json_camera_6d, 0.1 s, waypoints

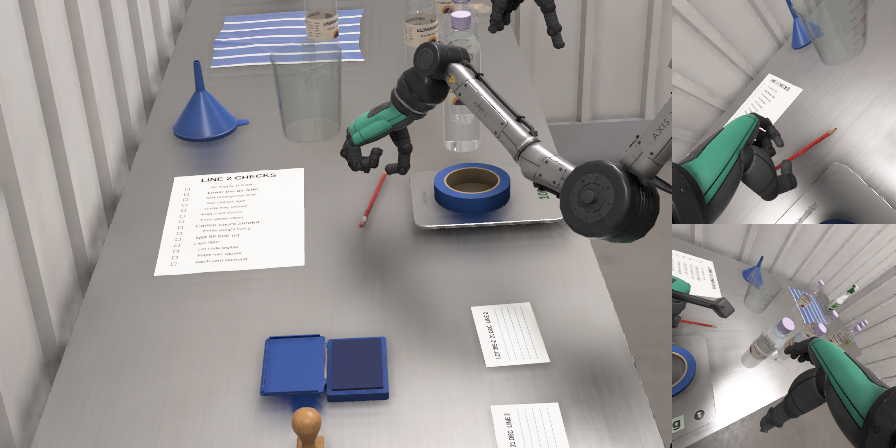R 289 -290 1700, 7 86 50, -70 -32 64, 96, tips 15 -12 123, 21 106 124, 4 106 125, -13 107 122, -28 104 102. L 63 -72 1682, 7 86 50, 96 8 -27, 11, tips 17 -28 106, 17 -65 108, 6 -43 74, -10 -40 66, -22 -39 59. Camera 827, -7 -86 -50
{"right": {"position": [0.289, -0.290, 1.700], "rotation": [-0.711, 0.393, -0.583, -0.700, -0.318, 0.639], "gripper": 0.096, "thumb": [0.015, -0.012, 0.123], "index": [0.021, 0.106, 0.124], "middle": [0.004, 0.106, 0.125], "ring": [-0.013, 0.107, 0.122], "little": [-0.028, 0.104, 0.102]}, "left": {"position": [0.063, -0.072, 1.682], "rotation": [0.274, -0.499, 0.822, 0.960, 0.083, -0.269], "gripper": 0.011, "thumb": [0.017, -0.028, 0.106], "index": [0.017, -0.065, 0.108], "middle": [0.006, -0.043, 0.074], "ring": [-0.010, -0.040, 0.066], "little": [-0.022, -0.039, 0.059]}}

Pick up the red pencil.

{"right": {"position": [0.289, -0.290, 1.699], "rotation": [-0.711, 0.393, -0.583, -0.700, -0.317, 0.640], "gripper": 0.096, "thumb": [0.015, -0.012, 0.123], "index": [0.021, 0.106, 0.124], "middle": [0.004, 0.106, 0.125], "ring": [-0.013, 0.107, 0.122], "little": [-0.028, 0.104, 0.102]}, "left": {"position": [0.059, -0.065, 1.688], "rotation": [0.245, -0.501, 0.830, 0.968, 0.075, -0.241], "gripper": 0.012, "thumb": [0.017, -0.028, 0.106], "index": [0.017, -0.066, 0.108], "middle": [0.006, -0.044, 0.075], "ring": [-0.010, -0.040, 0.065], "little": [-0.021, -0.039, 0.058]}}
